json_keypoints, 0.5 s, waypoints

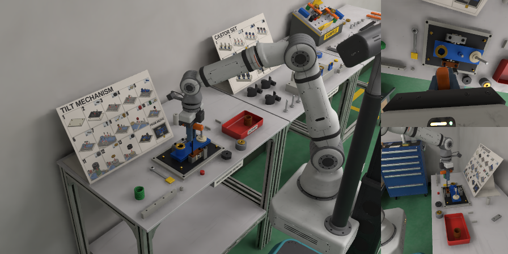R 491 233 135, 0 0 -100, 20 -98 0, 17. Camera -320 1263 1081, 51 -64 -57, -78 -62 0
{"arm": {"points": [491.1, 232.7, 254.6, 487.1, 251.0, 134.7, 494.7, 214.6, 134.6]}}

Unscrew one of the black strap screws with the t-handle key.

{"arm": {"points": [490.6, 232.5, 254.4, 487.8, 242.4, 134.4, 494.0, 223.4, 134.3]}}
